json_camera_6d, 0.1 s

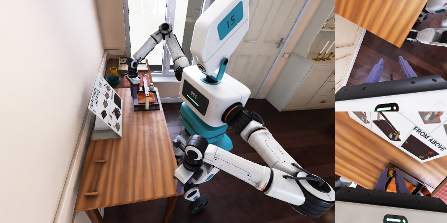R -251 -115 1192, -10 76 64, -55 -58 61, 26. L 69 310 670, -9 76 64, 68 -43 60, 55. Base. Camera 837, 9 -76 -64
{"right": {"position": [-0.251, -0.115, 1.192], "rotation": [-0.829, 0.291, -0.477, -0.550, -0.575, 0.605], "gripper": 0.026}, "left": {"position": [0.069, 0.310, 0.670], "rotation": [-0.731, -0.485, 0.480, 0.677, -0.426, 0.601], "gripper": 0.055}, "base": [0.000, 0.000, 0.000]}

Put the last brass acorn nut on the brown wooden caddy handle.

{"right": {"position": [-0.220, -0.136, 1.185], "rotation": [-0.585, 0.481, -0.653, -0.807, -0.430, 0.405], "gripper": 0.000}, "left": {"position": [0.070, 0.311, 0.670], "rotation": [-0.731, -0.485, 0.480, 0.677, -0.425, 0.601], "gripper": 0.055}, "base": [0.000, 0.000, 0.000]}
